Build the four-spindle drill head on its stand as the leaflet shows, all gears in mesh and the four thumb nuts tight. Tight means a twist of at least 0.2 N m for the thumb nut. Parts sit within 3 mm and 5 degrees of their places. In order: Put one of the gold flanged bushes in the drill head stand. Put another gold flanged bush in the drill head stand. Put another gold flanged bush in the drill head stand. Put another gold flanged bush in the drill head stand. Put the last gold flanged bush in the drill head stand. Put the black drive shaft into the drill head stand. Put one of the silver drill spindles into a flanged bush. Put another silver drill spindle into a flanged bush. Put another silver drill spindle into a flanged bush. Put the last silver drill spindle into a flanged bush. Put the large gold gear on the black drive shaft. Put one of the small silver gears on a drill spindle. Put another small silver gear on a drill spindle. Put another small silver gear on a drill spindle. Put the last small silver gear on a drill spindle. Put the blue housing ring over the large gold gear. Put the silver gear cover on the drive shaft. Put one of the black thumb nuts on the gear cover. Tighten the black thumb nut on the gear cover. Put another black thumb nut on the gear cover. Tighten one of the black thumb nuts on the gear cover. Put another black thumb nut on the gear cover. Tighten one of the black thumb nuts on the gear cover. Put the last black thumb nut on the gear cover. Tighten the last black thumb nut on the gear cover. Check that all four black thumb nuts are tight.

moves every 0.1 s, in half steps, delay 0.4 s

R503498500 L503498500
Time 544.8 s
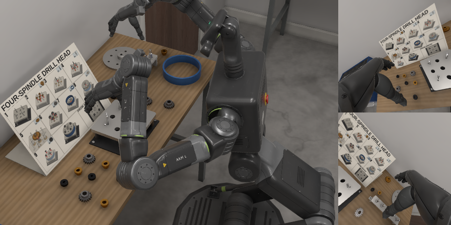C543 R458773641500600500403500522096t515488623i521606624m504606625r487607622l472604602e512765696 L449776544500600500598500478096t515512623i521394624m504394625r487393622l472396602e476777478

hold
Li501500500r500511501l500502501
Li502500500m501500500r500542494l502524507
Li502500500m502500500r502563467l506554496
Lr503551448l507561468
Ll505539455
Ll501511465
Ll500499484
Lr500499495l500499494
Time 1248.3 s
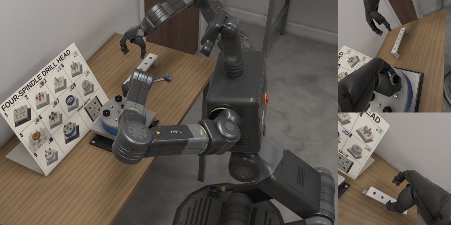C543 R462804655500600499411500546059t515510624i524584625m506584625r490540566l478539560e530767708 L469816595499600500533500406013t516473624i515436626m507455569r490458562l478460556e472761493

Lt496485498i505512497
Lt497485498i503513497
Lt499485498i502513497
Lt501486498
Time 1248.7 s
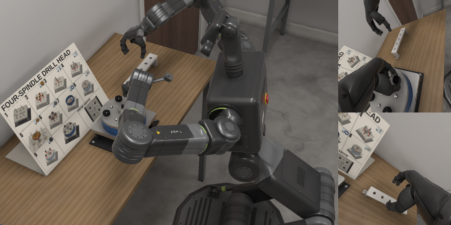C543 R462804655499600499411500546059t515510624i524584625m506584625r490540566l478539560e530767708 L469816595499600500533500406012t511473625i520437626m507455569r490458562l478460556e472761493

Lt496498499i503501499
Lt495501500i505498500
Lt497502500i503496500
Lt503506500i497493500
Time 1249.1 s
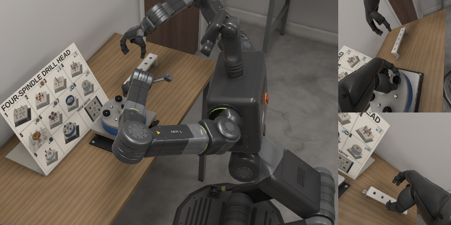C543 R462804655500600499411500546059t515510624i524584625m506584625r490540566l478539560e530767708 L469816595499600500533500406005t503468625i528441626m507455569r490458562l478460556e472761493

Lt511508500i489492500
Lt516508500i485493500
Lt514504500i487497500
Lt508498499i493503499
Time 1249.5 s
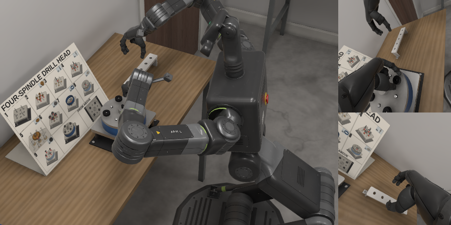C543 R462804655500600499411500546059t515510624i524584625m506584625r490540566l478539560e530767708 L469816595499600500533500406007t498469625i532439626m507455569r490458562l478460556e472761493

Lt503491498i499509498
Lt501487498i501513498
Lt498488498i502511498
hold
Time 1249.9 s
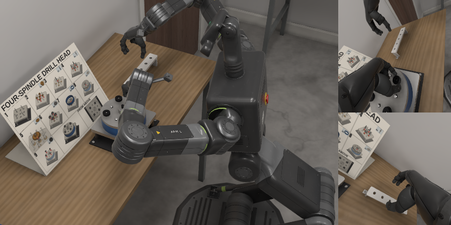C543 R462804655500600499411500546059t515510624i524584625m506584625r490540566l478539560e530767708 L469816595499600500533500406018t515476625i516432626m507455569r490458562l478460556e472761493

Lt497489497i503511497
Lt496488497i504511497
Lt495487497i505511497
Lt495486498i505512497
Lt496485498i504513497
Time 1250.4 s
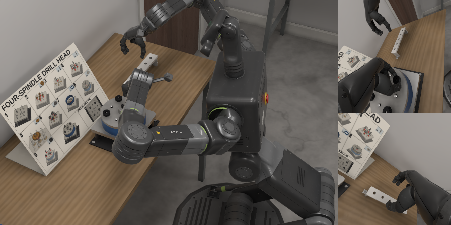C543 R462804655499600499411500546059t515510624i524584625m506584625r490540566l478539560e530767708 L469816595499600500533500406013t515473625i516436626m507455569r490458562l478460556e472761493

Lt498484498i503513497
Lt500485498i501513497
Lt496496500i503502500
Lt495500500i504498500
